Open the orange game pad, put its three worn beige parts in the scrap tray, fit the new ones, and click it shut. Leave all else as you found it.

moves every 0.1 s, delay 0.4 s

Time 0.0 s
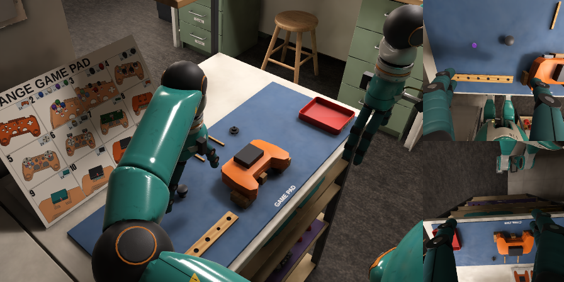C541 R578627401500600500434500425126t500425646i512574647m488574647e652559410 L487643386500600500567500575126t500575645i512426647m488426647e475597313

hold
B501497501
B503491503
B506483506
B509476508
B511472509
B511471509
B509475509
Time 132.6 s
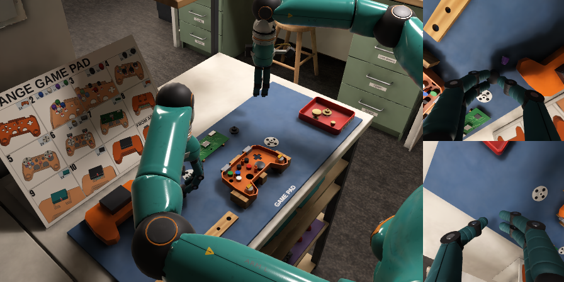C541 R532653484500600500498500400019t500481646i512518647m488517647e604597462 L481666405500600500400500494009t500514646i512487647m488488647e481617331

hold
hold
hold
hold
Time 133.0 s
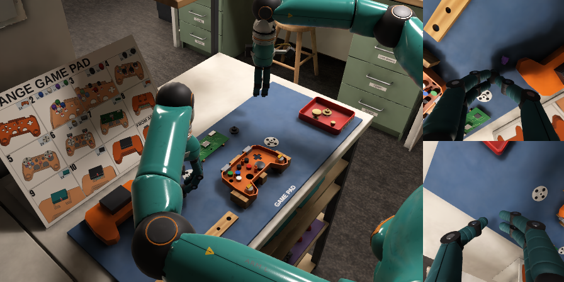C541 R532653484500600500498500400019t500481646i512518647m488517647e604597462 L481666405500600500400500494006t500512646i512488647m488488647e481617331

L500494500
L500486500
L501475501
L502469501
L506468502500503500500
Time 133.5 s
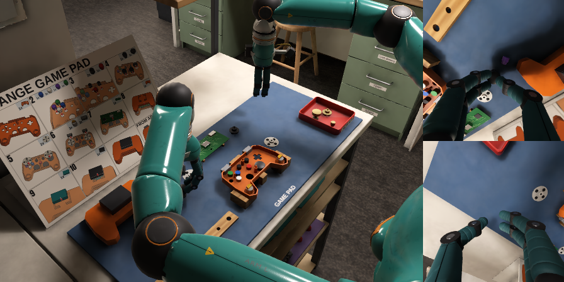C541 R532653484500600500498500400019t500481646i512518647m488517647e604597462 L481666405500600500400500494007t500513645i512489647m488489647e481617331

L513473503500508500500
L525483505500515500500e505483505
L537493507500520500500e506484507
L545498509500524500500
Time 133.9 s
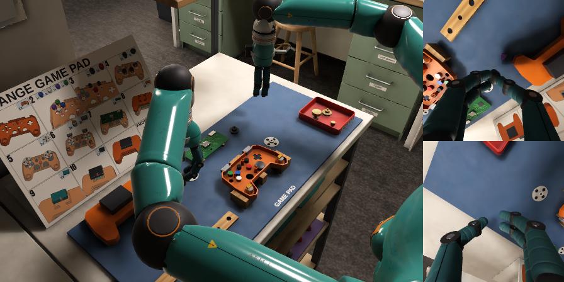C541 R532653484500600500498500400019t500481646i512518647m488517647e604597462 L481654405500600500400500495007t500513645i512489647m488489647e482612332

L550499513500527500500
L550502513500528500500
L546504512500527500500
L536509510500521500500
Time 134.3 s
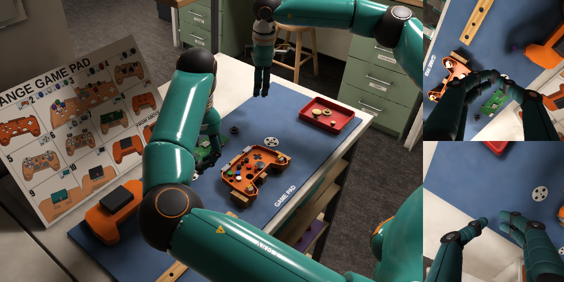C541 R532653484500600500498500400019t500481646i512518647m488517647e603597462 L494648408500600500402500519007t500513645i512489647m488489647e484605334

L526515508500515500500
L514521504500508499500
L506522501500504499500
L502518500
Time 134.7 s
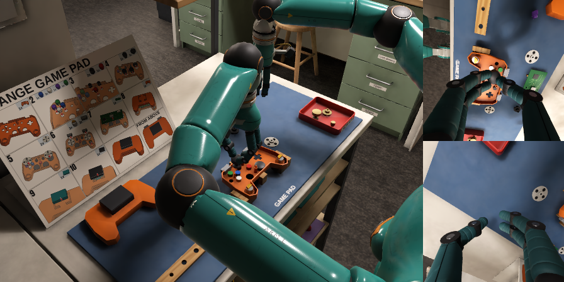C541 R532653484500600500498500400019t500481646i512518647m488517647e604597462 L515649413500600500418500557007t500513645i512489647m488489647e489605343

L500511501
L500505500
hold
L500500500
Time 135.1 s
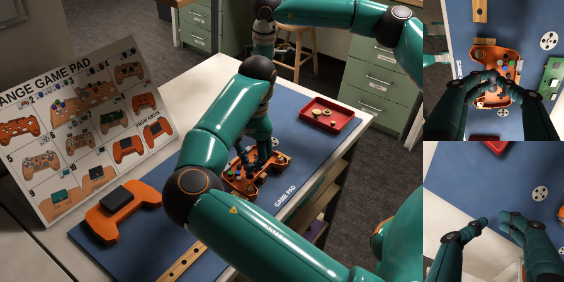C541 R532653484500600500498500400019t500481646i512518647m488517647e604597462 L520658414500600500425500566007t500513645i512489647m488489647e491609346

hold
hold
hold
hold
L502499501
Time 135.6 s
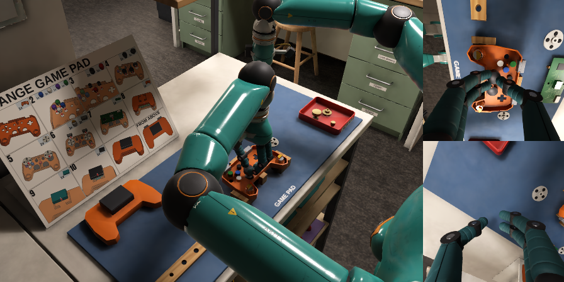C541 R532653484500600500498500400019t500481646i512518647m488517647e604597462 L520660414500600500425500566007t500513645i512489647m488489647e491611346

L503498502
L502499502
L501500501
hold
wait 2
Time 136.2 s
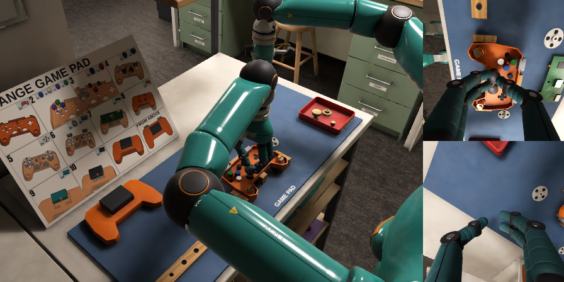C541 R532653484500600500498500400019t500481646i512518647m488517647e604597462 L521659415500600500425500566007t500513645i512489647m488489647e491611347

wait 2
L500502500
L499505499
L499506499
L499504500
hold
L500501500
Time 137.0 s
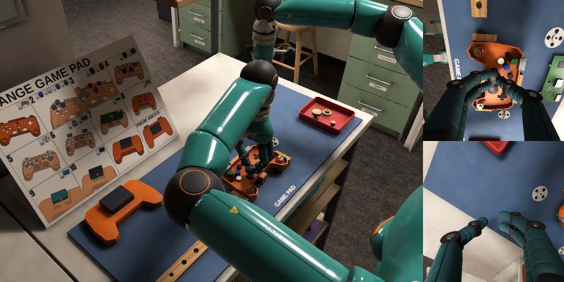C541 R532653484500600500498500400019t500481646i512518647m488517647e604597462 L521660415500600500425500566007t500513645i512489647m488489647e491611347

hold
hold
L501502500
L501505500
L501506500500499501500
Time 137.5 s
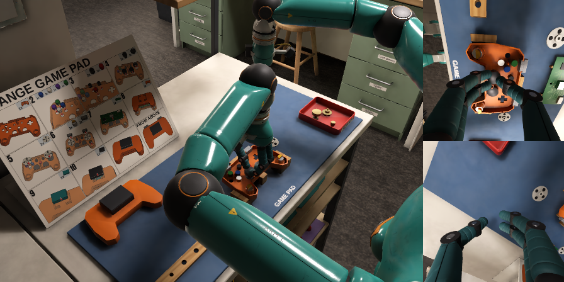C541 R532653484500600500498500400019t500481646i512518647m488517647e604597462 L521662415500600500425500566007t500513645i512489647m488489647e491612347

L501505499
L501503499500500500500
hold
L500501500
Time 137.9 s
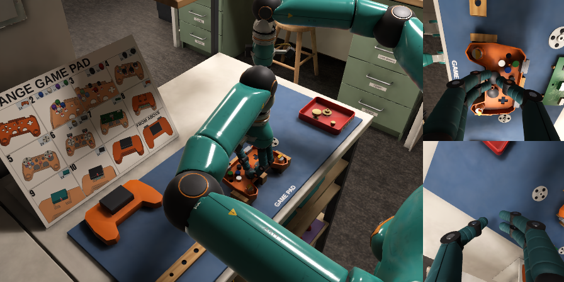C541 R532653484500600500498500400019t500481646i512518647m488517647e604597462 L521663415500600500424500566007t500513645i512489647m488489647e491613347

hold
hold
hold
hold
hold
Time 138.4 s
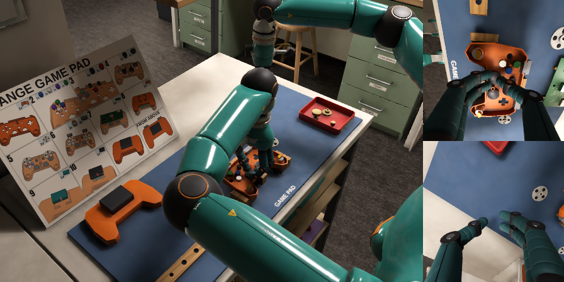C541 R532653484500600500498500400019t500481646i512518647m488517647e604597462 L521664415500600500424500565007t500513646i512490647m488490647e491613347

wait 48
Lt500496499m500503499
Lt500497499m500502499
Lt500498500i500499500m500500499
L500497500t500500499i500498500m500498500
L500491500
L497482498500502500500i500498500m500498500
L491476495500504500500i500499500
L480479491500509500500t500500501
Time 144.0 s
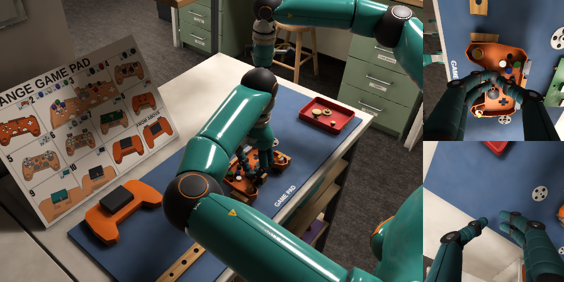C541 R532653484500600500498500400019t500481646i512518647m488517647e604597462 L521664415500600500424500565007t500514646i512490646m488490647e491613347

L469488489500514500500
L461496486499517500500
L457501483499520500500
L454502482500521500500
